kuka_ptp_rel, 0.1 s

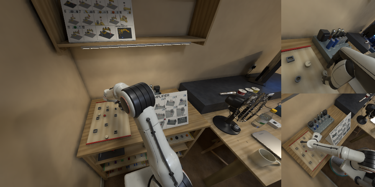R joints -21 31 95 -64 66 95, 689 103 868, 6 3 -100, 44 -90 0, 19, tips 21 38 177, 22 95 178, 9 62 105, -14 57 93, -30 56 85. Torso joints 465. Base. Camera 26 134 1545, 77 -21 -61, -27 -96 0

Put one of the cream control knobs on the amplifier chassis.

PTP_REL {A1 -0.01, A2 0.31, A3 0.12, A4 -0.10, A5 -0.36, A6 0.51}
GRIP(18.3)
